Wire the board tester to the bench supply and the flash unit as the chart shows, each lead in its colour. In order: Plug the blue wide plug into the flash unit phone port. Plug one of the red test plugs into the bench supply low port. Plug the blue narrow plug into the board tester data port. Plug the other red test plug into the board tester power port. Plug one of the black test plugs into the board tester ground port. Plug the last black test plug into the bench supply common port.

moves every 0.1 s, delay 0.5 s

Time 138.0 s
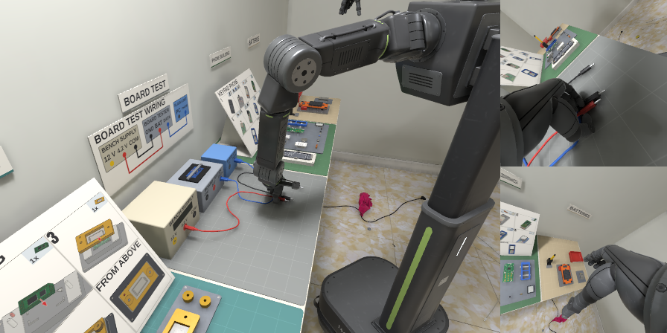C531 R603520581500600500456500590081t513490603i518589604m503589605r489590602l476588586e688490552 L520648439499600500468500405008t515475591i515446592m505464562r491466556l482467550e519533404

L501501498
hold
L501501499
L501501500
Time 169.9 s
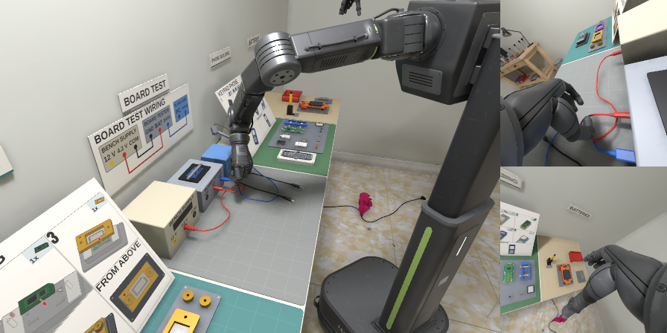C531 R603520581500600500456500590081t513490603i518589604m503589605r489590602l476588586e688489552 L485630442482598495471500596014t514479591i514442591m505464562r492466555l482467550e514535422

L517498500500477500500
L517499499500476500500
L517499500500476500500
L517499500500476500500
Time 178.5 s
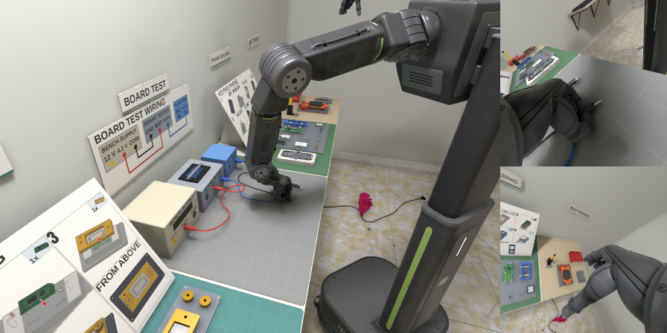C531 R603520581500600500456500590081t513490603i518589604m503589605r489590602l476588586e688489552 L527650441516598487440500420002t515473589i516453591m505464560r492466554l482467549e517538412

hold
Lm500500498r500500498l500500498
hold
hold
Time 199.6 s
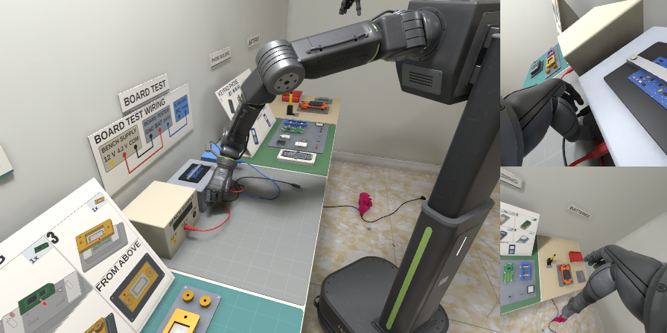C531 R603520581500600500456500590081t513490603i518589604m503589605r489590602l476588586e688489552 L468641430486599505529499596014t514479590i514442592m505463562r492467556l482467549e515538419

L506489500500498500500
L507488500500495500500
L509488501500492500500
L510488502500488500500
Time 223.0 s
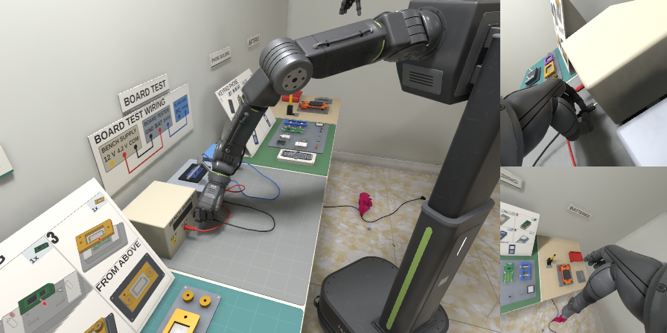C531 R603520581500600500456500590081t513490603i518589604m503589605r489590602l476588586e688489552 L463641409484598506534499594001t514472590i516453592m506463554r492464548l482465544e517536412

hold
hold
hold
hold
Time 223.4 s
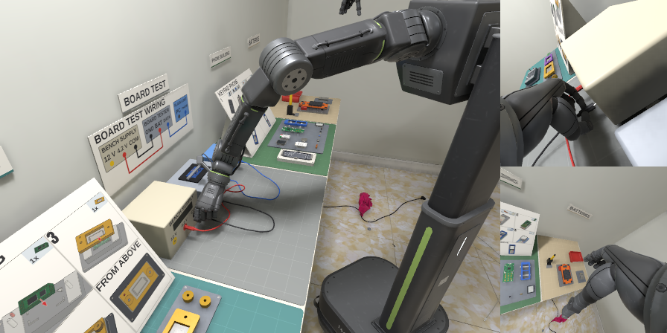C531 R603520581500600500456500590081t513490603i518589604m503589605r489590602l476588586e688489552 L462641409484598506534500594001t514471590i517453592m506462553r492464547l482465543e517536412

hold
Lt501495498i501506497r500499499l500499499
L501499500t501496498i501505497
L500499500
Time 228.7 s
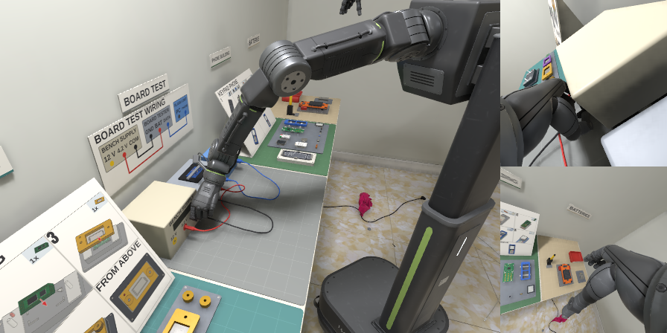C531 R603520581500600500456500590081t513490603i518589604m503589605r489590602l476588586e688489552 L459641410484598506534500594001t515471590i516454592m506462553r492463547l481464542e516538414

L504500499
hold
hold
hold
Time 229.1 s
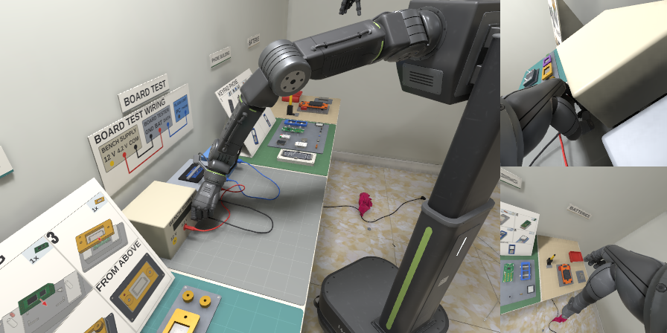C531 R603520581500600500456500590081t513490603i518589604m503589605r489590602l476588586e688489552 L460641410484598506534500594001t516471590i516454592m506462553r492463547l481464542e516537414

hold
hold
hold
hold
Lt501490496
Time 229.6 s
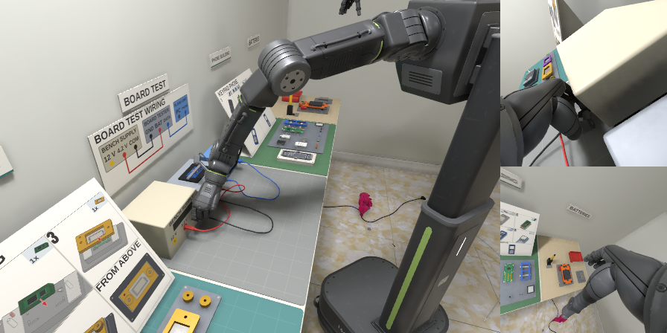C531 R603520581500600500456500590081t513490603i518589604m503589605r489590602l476588586e689489552 L460641410484598506534500594001t518471590i516454591m506462553r492463547l481464542e516537413

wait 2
L502499499
L501499499t501493497i501507496
Lt500497499i500502499
Lt500501500i500499500
hold
L501499500t501502500i500498500
Lt501502500i500497500
Lt500506501i499492500m500500501r500501501l500501501
Lt498508501i499491500m500501504r500503503l500501502
Lt497505501m500500505r500502505l500501503
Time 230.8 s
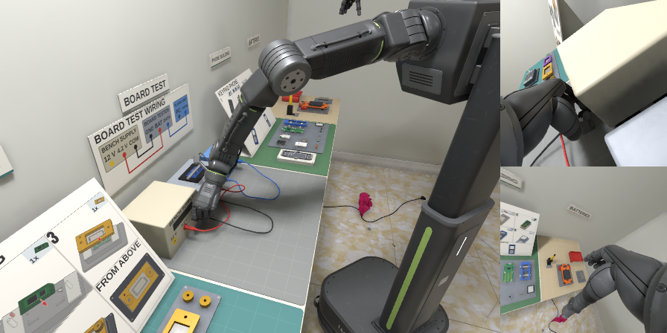C531 R603520581500600500456500590081t513490603i518589604m503589605r489590602l476588586e689489552 L460641410484599506534500594003t517473590i515453592m506462553r492463547l481464542e516537413

Lt497501499m500500505r500501503l501502505
Lm500500505r500499504l501501503
Lr500500504
Lm500501503l500500501
hold
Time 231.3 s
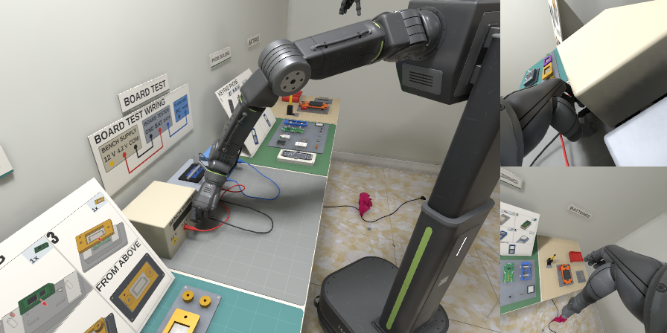C531 R603520581500600500456500590081t513490603i518589604m503589605r489590602l476588586e688489552 L460641410484599506534499594012t517478591i515446592m506462554r492465548l481465543e516537413

Lr500500501l500500501
Ll500500501
Ll500500501
L502496499l500500501
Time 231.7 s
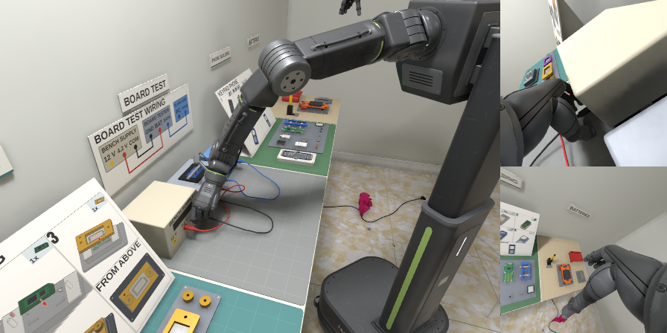C531 R603520581500600500456500590081t513490603i518589604m503589605r489590602l476588586e689489552 L460641410484598506534499594014t514479590i514443592m506463561r492465553l482467547e516537413

L504491499l501500501
L505485499
L507481499
L510479498
L512477497
L515475497
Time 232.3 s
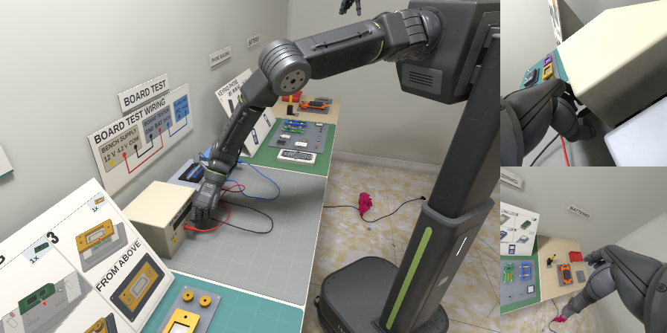C531 R603520581500600500456500590081t513490603i518589604m503589605r489590602l476588586e689489552 L460640410484598506534500594014t514479590i514443592m506463562r492466555l482467549e516537413

L518474496
L522475497
L525477496
L528479496
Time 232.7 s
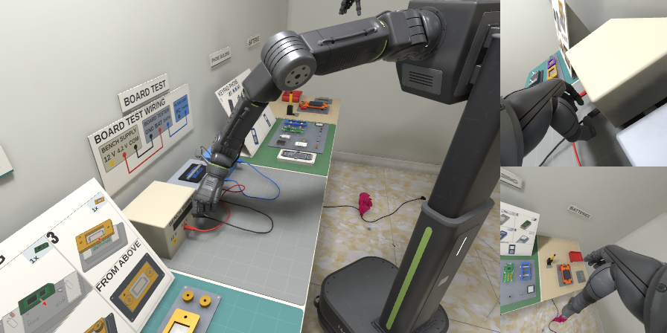C531 R603520581500600500456500590081t513490603i518589604m503589605r489590602l476588586e689489552 L462634410484598506534500594014t514479590i514443592m506463562r492466555l482467550e518532408

L530481495
L533483495t499506500i499494500e516486479
L534485495t499508500i499492500
L536487496
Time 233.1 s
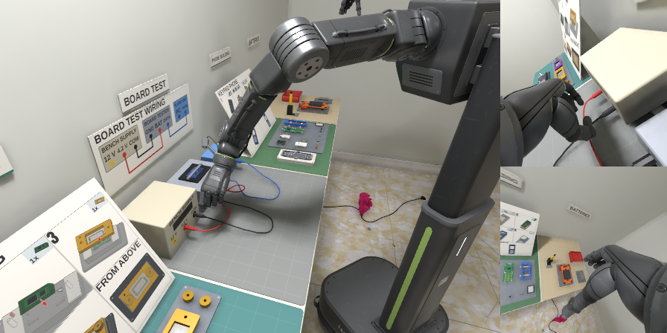C531 R603520581500600500456500590081t513490603i518589604m503589605r489590602l476588586e688489552 L468626409484598506534500594014t514479590i514443592m506463562r492466555l482467550e521526400

L536489496
L535491496
L534493497
L532495497
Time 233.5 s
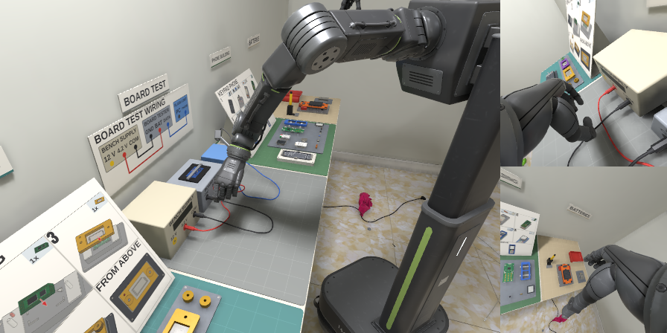C531 R603520581500600500456500590081t513490603i518589604m503589605r489590602l476588586e688489552 L478620407484598506534500594018t514482590i514440592m506463562r492466555l482467550e526520392

L531496496
L529496496e509495492
L527497497
L524497497
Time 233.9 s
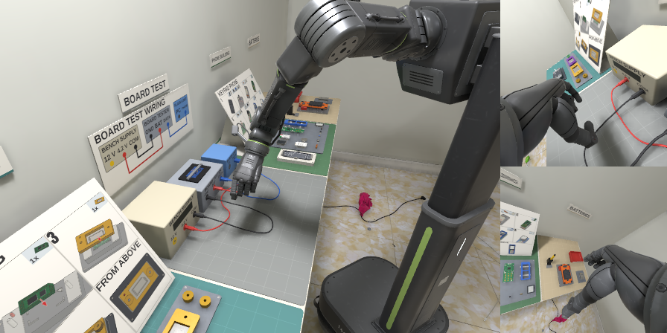C531 R603520581500600500456500590081t513490603i518589604m503589605r489590602l476588586e688489552 L490616405483598506534500594026t513487590i513435592m506463562r492466555l482467550e531516386

L521498498
L516498498
hold
hold
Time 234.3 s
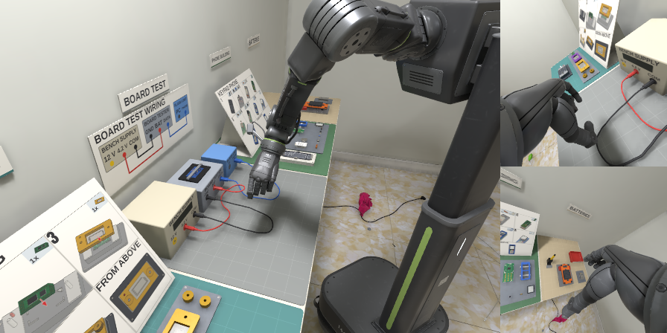C531 R603520581500600500456500590081t513490603i518589604m503589605r489590602l476588586e688489552 L500615404484598506534500594026t513487590i513435592m506463562r492466555l482467550e534513383

hold
hold
hold
hold
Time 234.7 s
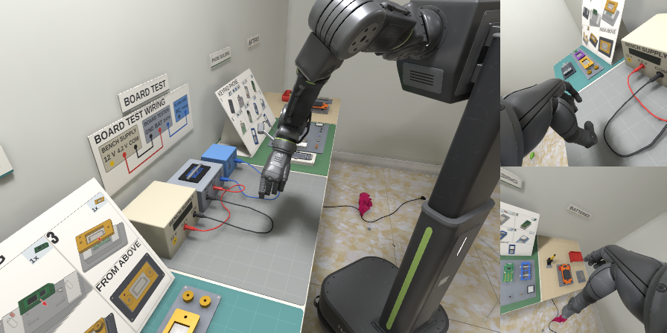C531 R603520581500600500456500590081t513490603i518589604m503589605r489590602l476588586e688489552 L506614403484598506534500594026t513487590i513435592m506463562r492466555l482467550e536511382

hold
hold
hold
hold
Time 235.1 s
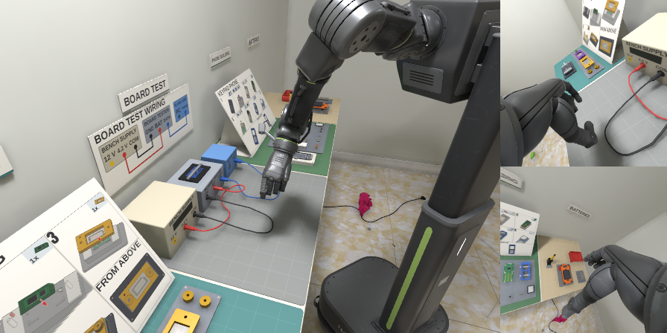C531 R603520581500600500456500590081t513490603i518589604m503589605r489590602l476588586e688489552 L507614403484598506534500594026t513487590i513435592m506463562r492466555l482467550e536511382

hold
hold
hold
hold
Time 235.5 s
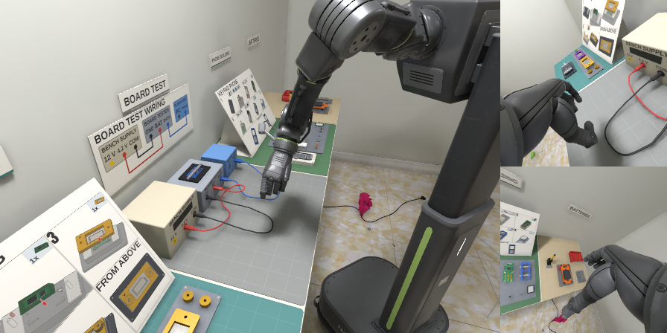C531 R603520581500600500456500590081t513490603i518589604m503589605r489590602l476588586e688489552 L507614403484598506534500594026t513487590i513435592m506463562r492466555l482467550e536511382

done
